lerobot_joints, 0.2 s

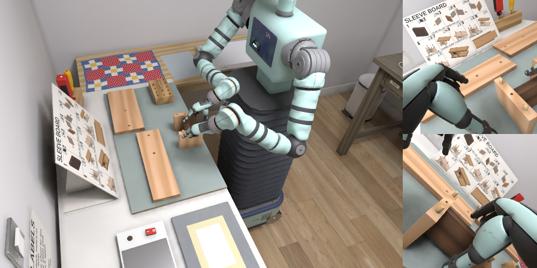R joints 44 6 -72 103 39 -133 135, 377 64 965, 25 -3 -97, 96 -11 25, 58, tips 13 -9 103, 13 86 105, 5 36 62. L joints 10 26 -4 122 71 -97 58, 416 185 1010, -5 -43 -90, -99 11 1, 60, tips 13 10 103, 13 -89 104, 5 -37 63. Torso joints 368. Base. Camera 746 980 1867, -29 -65 -70, -93 36 5
{"right_j1.pos": 44.0, "right_j2.pos": 6.3, "right_j3.pos": -72.3, "right_j4.pos": 103.3, "right_j5.pos": 38.8, "right_j6.pos": -133.4, "right_j7.pos": 135.4, "right_grip.pos": 71, "right_thumb_x.pos": 13.2, "right_thumb_y.pos": -9.2, "right_thumb_z.pos": 103.2, "right_index_x.pos": 13.1, "right_index_y.pos": 85.8, "right_index_z.pos": 104.9, "right_middle_x.pos": 5.3, "right_middle_y.pos": 36.1, "right_middle_z.pos": 61.7, "left_j1.pos": 9.8, "left_j2.pos": 26.1, "left_j3.pos": -4.3, "left_j4.pos": 122.2, "left_j5.pos": 71.3, "left_j6.pos": -97.4, "left_j7.pos": 58.0, "left_grip.pos": 75, "left_thumb_x.pos": 12.6, "left_thumb_y.pos": 10.2, "left_thumb_z.pos": 103.2, "left_index_x.pos": 12.9, "left_index_y.pos": -88.6, "left_index_z.pos": 104.0, "left_middle_x.pos": 4.8, "left_middle_y.pos": -36.6, "left_middle_z.pos": 62.9, "t1.pos": 368.4, "forward.pos": 0.0, "left.pos": 0.0, "turn_left.pos": 0.0}

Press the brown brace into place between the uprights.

{"right_j1.pos": 42.1, "right_j2.pos": 5.5, "right_j3.pos": -75.9, "right_j4.pos": 103.7, "right_j5.pos": 33.9, "right_j6.pos": -135.4, "right_j7.pos": 138.0, "right_grip.pos": 73, "right_thumb_x.pos": 13.2, "right_thumb_y.pos": -9.9, "right_thumb_z.pos": 103.2, "right_index_x.pos": 13.2, "right_index_y.pos": 89.0, "right_index_z.pos": 103.6, "right_middle_x.pos": 5.3, "right_middle_y.pos": 36.1, "right_middle_z.pos": 61.0, "left_j1.pos": 9.8, "left_j2.pos": 26.1, "left_j3.pos": -4.4, "left_j4.pos": 122.1, "left_j5.pos": 71.2, "left_j6.pos": -97.4, "left_j7.pos": 58.0, "left_grip.pos": 75, "left_thumb_x.pos": 12.6, "left_thumb_y.pos": 10.3, "left_thumb_z.pos": 103.2, "left_index_x.pos": 13.0, "left_index_y.pos": -88.7, "left_index_z.pos": 104.0, "left_middle_x.pos": 4.8, "left_middle_y.pos": -36.6, "left_middle_z.pos": 62.8, "t1.pos": 368.4, "forward.pos": 0.1, "left.pos": 0.0, "turn_left.pos": 0.0}
